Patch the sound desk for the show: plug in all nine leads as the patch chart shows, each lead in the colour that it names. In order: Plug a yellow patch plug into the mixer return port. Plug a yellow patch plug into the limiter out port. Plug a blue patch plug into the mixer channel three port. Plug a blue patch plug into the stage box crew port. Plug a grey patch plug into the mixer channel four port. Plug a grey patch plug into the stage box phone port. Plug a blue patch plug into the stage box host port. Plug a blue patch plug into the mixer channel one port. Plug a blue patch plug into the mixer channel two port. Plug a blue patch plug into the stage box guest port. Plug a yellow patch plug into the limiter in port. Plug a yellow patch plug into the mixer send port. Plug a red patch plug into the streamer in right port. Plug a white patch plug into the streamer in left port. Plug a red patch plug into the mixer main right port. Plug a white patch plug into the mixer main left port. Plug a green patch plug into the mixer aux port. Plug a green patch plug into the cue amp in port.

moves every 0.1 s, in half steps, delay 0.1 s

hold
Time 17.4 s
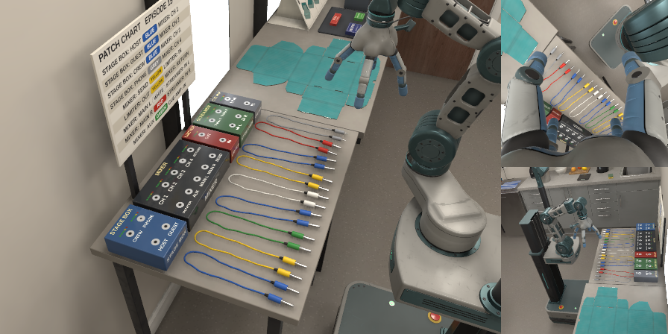C543 R576654494500600500465500406161t500407658i593500658m500593658r407500658e634615461

Ri503500499r497500499
Ri511500495r489500495
Ri518500490r482500490
Ri521500487r479500487
hold
Ri512500491r488500491
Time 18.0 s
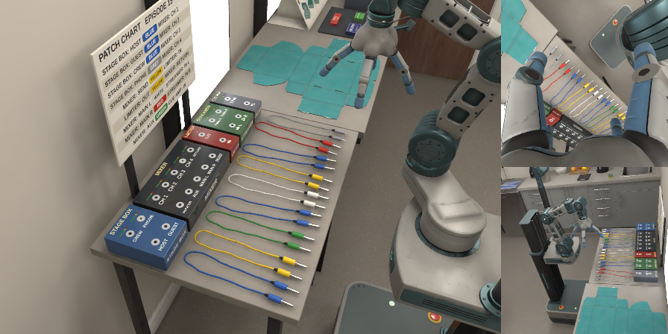C543 R576654494500600500465500406161t500407658i614500646m500593658r386500646e634615461

Ri509500493r491500493
Ri507500494r493500494
hold
Ri499500500r501500500
Ri491500507r509500507
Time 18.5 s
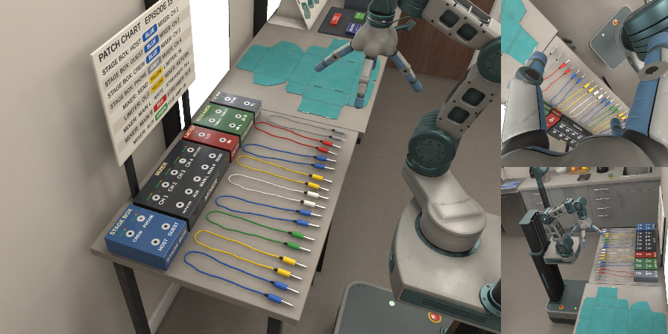C543 R576654494500600500465500406161t500407658i623500638m500593658r377500638e634615461

Ri481500514r519500514
Ri475500516r525500516
Ri478500513r522500513
hold
hold
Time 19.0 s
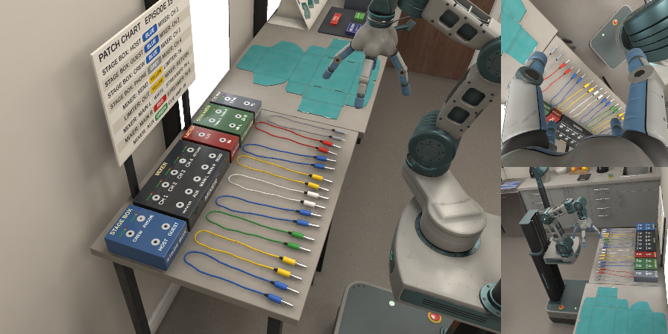C543 R576654494500600500465500406161t500407658i597500656m500593658r403500656e634615461

hold
Rt500501500i498500500m500499500r502500500
R496506498504508497500t500503501i495500502m500496502r505500502
R494512495504516495500t500508503i487500504m500487504r513500504
R489518490508522493500t500503501i496500501m500496501r504500501
R487522490509528491500t500511503i483500504m500483504r517500504
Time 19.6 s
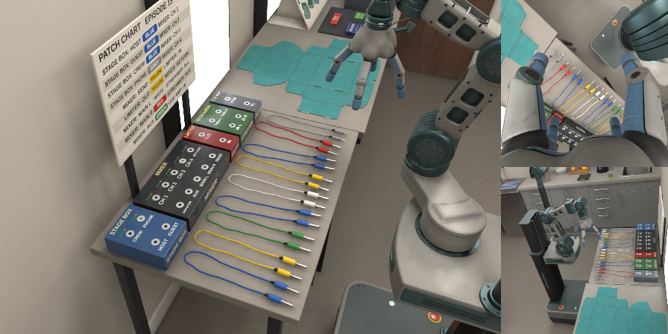C543 R575655494502600502460503408160t500410659i589500659m500589659r411500659e634615461

R485524491510530489500t500500498i503500497m500503497r497500497
R485526491511530490500t500504498i498500497m500498497r502500497
R485526491511532492500t500501500i498500500m500498500r502500500
R485524489509532491500t500514503i478500503m500478503r522500503
R485524491510530489500t500502499i499500499m500499499r501500499
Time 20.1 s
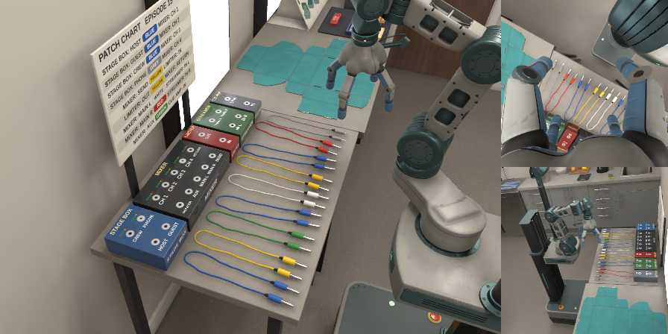C543 R571662491512599510437516424146t500417659i582500659m500581659r418500659e625614459

R485526491510530489500t500503498i499500497m500499497r501500497
R485526491510532489500t500497498i508500497m500508497r492500497
R485526491510532489500t500507500i489500500m500489500r511500500
R485526491510532489500t500502499i499500499m500499499r501500499
R485524491510532489500t500507499i494500499m500494499r506500499
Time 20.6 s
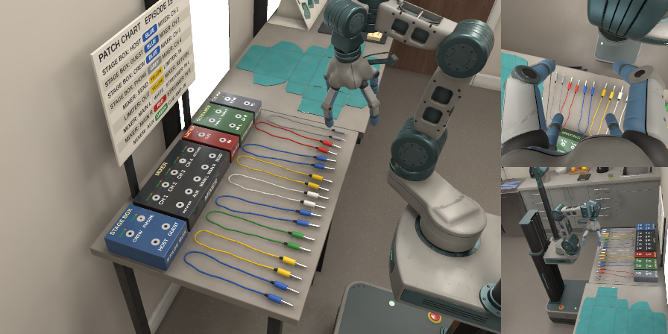C543 R567669488527595514419530450127t500426659i572500659m500572659r428500659e610613464

R485524491511530490500t500504500i495500500m500495500r505500500
R485526491511530490500t500514500i478500499m500478499r522500499
R486526491509530491500t500504499i497500499m500497499r503500499
R485524489509530491500t500503499i498500499m500498499r502500499
R485524489511530490500t500502499i497500499m500497499r503500499
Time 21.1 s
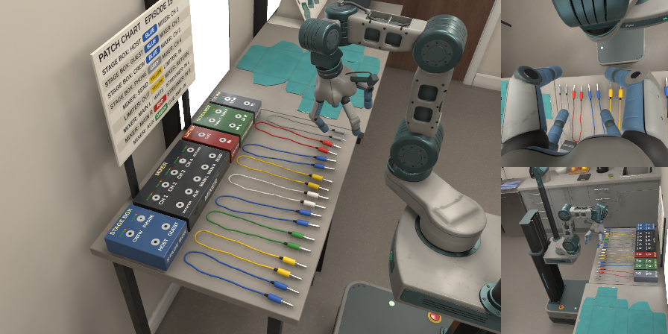C543 R564675486539591514412541475103t500437658i559500658m500558658r441500658e601613467

R485526489511532490500t500509500i484500499m500484499r516500499
R486526491509532491500t500505500i496500500m500496500r504500500
R486524491509530491500t500505500i498500500m500498500r502500500
R485524491511530490500t500504500i496500500m500496500r504500500
R485524491511530490500t500509500i484500498m500484498r516500498
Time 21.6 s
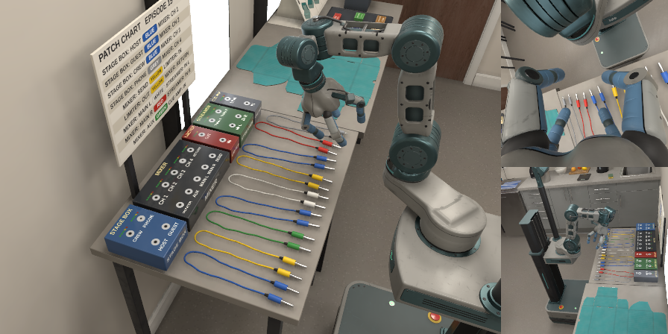C543 R561682483551585509414551506093t500442657i554500657m500554657r446500657e590615470

R486524491511530492500t500504500i497500500m500497500r503500500
R486524491511530492500t500505500i498500500m500499500r502500500
R486524491511530492500t500502500i501500500m500501500r499500500
R484524492511530492500t500507499i489500498m500489498r511500498
R486522491511530492500t500504500i497500500m500497500r503500500
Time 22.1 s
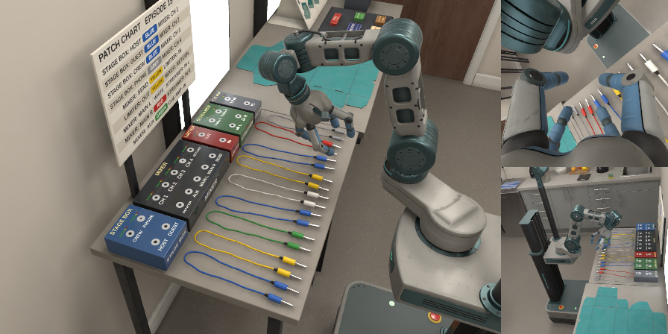C543 R557688480561579501425557535078t500450657i546500657m500547657r454500657e580617471

R486522491510530489500t500504501i497500501m500497501r503500501
R486524491510530489500t500504500i499500501m500499501r501500501
R485524491511530492500t500505500i497500501m500497501r503500501
R487524490512530493500t500505500i496500500m500496500r504500500
R487524490511530490500t500510500i496500500m500496500r504500500
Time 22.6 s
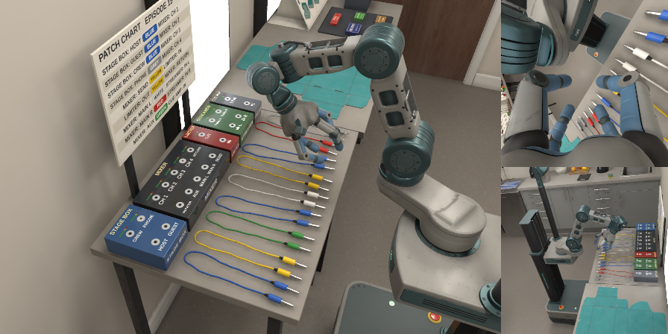C543 R553695478567573490445558560064t500457657i540500657m500540657r460500657e572620472

R486526491511530490500t500504500i495500500m500495500r505500500
R485524491511530492500t500505500i495500500m500495500r505500500
R486524491511530492500t500505500i495500500m500495500r505500500
R488524492511528492500i495500500m500495500r505500500
R490518493508522493500t500505500i495500500m500495500r505500500
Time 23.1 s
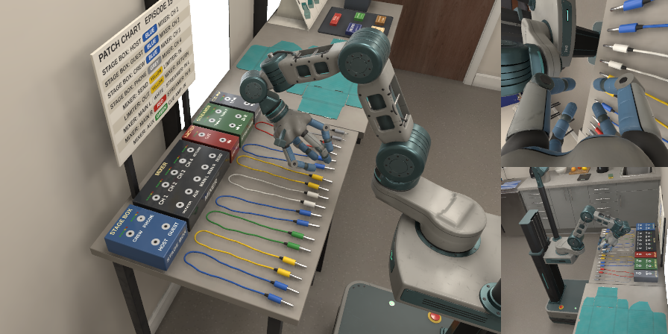C543 R550701475569569477471555578048t500467657i533500657m500534657r467500657e564623471

R494510495507516494500t500502499i497500499m500497499r503500499
R495506497t500509497i486500495m500486495r513500495
R498502499t500499500i499500500m500499500r501500500
Rt500505498i491500497m500491497r509500497
Rt500497501i505500502m500505502r495500502
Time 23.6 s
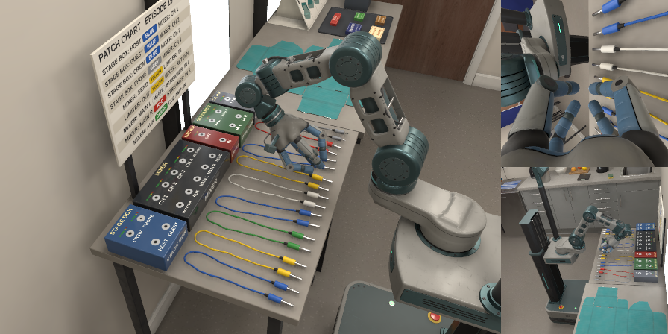C543 R548704474569567472483552584030t500475656i523500655m500523655r476500655e560624470

Rt500504499i495500498m500495498r505500498
Rt500508497i488500495m500488495r511500495
Rt500509497i486500494m500486494r514500494
Rt500495503i508500504m500508504r492500504
Ri514500506
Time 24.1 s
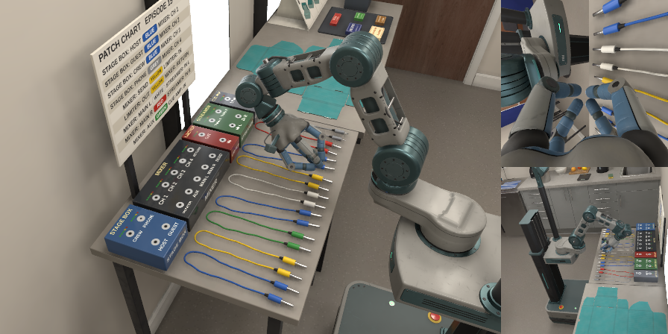C543 R548704474569567472483552584014t500481653i514500652m500514652r485500651e560624470

hold
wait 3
Rm500501500
hold
R500506500
R501514498500502500500
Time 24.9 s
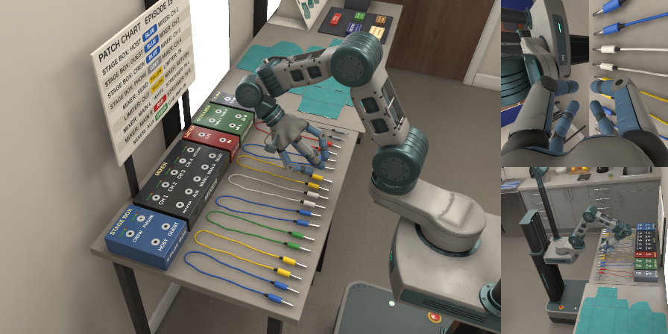C543 R548704474569567472483552583036t500473658i528500657m500528658r472500658e560624470

R500524496
R499530493500502500500
R501532494
R500534496500502500500
R499528497
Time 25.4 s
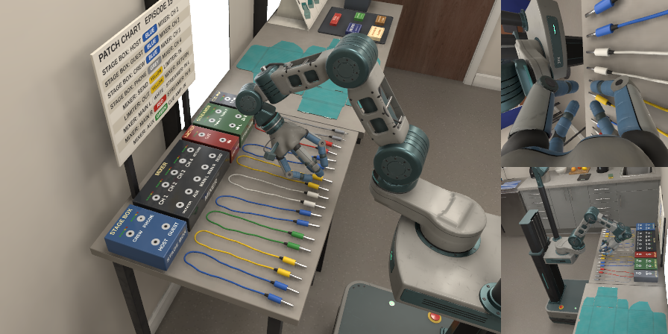C543 R548711472569567471484552584036t500473658i528500657m500528658r472500658e558626472

R499518497499502502500
R501510498
hold
R500500500
hold
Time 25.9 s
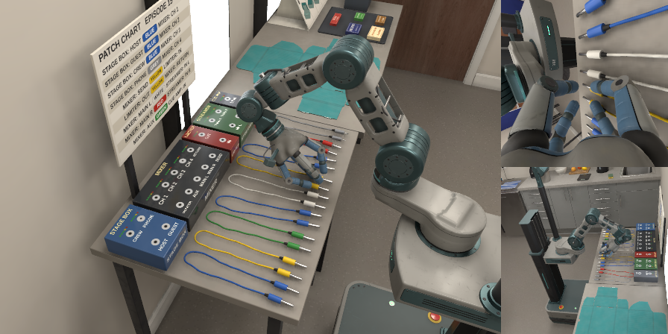C543 R548715472568567470485553584036t500473658i528500657m500528658r472500658e557628473

hold
R498500499
R498502499
R496506498501500498500
R496508498
R496508498
R498508499
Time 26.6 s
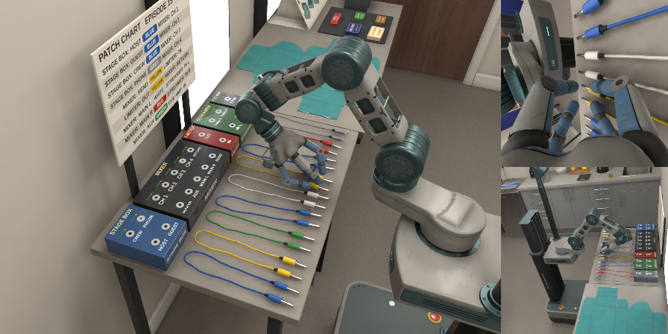C543 R547716471568566470485553584036t500473658i528500657m500528658r472500658e556629473

R499508502
R499508502
R500508500
R500508500
R500508500
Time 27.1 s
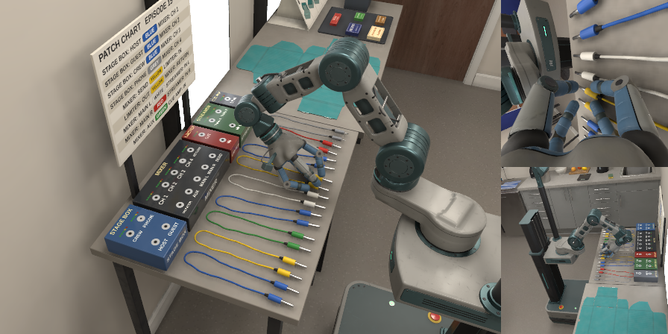C543 R547719471568567470485553584036t500473658i528500657m500528658r472500658e555630474

R500500500
hold
hold
hold
hold
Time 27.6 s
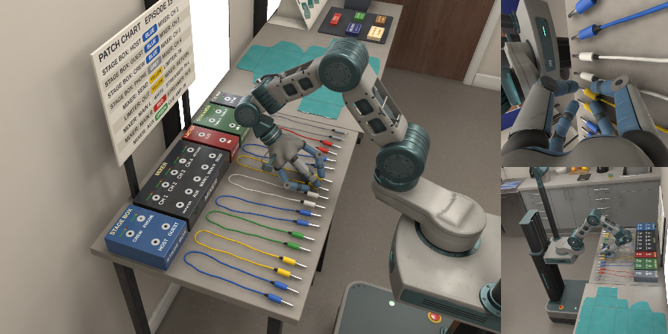C543 R547719471568567470485553584036t500473658i527500657m500527657r472500658e555630474

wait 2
R502502501
R502504501t500505500i495500500m500495500r505500500
Ri496500500
Rt500506500i496500501r506500500
Rt500506500i496500500m500495500r506500500
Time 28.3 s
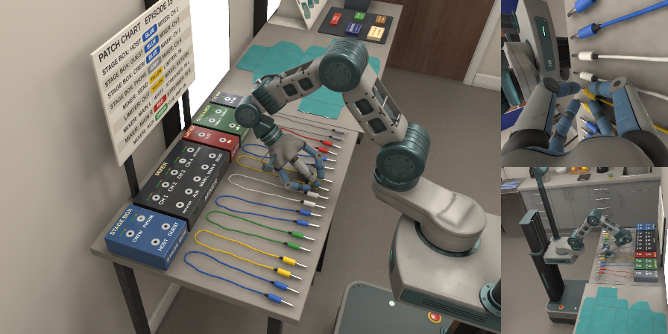C543 R547720472568567470485553584028t500477658i524500657m500523657r476500658e555630474

Rt500506500i495500500m500495500r506500500
Rt500506500i495500500m500495500r506500500
Rt500506500i499500500m500501500r506500500
Rt500506500i500500499m500501500r506500500
Rt500506499r506500499
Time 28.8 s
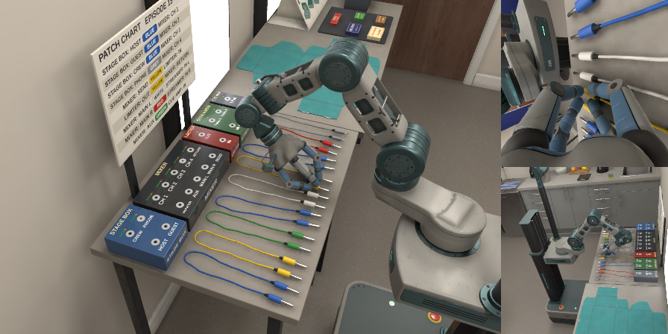C543 R547720472568567470485553584016t500486658i520500658m500521658r485500658e555630474

Rt500506500r506500500
Rt500506500r506500500
Rr506500499
Rt500504498i496500499m500495498r505500497
Rt500506495i492500497m500490496r510500494
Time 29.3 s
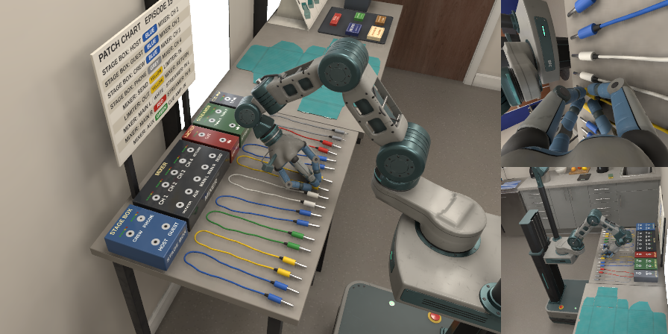C543 R547720472568567470485553584012t500491659i521500657m500521658r488500659e555630474

Rt500508494i489500495m500488494r513500492
Rm500489495
Rt500509496i490500496m500489495r513500493
Rt500508496i490500496
hold
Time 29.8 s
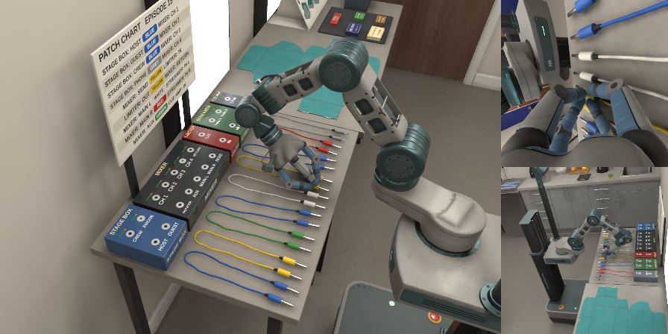C543 R547720472568567470485553584007t500492658i518500657m500518657r489500658e555630474

hold
R500496500
R500490500
R500486500
R500482500
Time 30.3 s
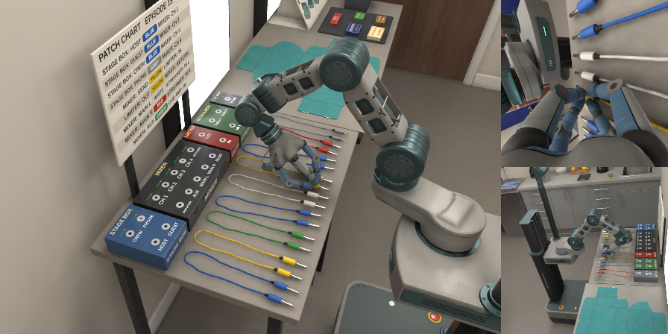C543 R547718472568567470485552584007t500492658i518500657m500518657r489500658e555630474

R497478501
R495472502
R492468503
R489468504
R489470504
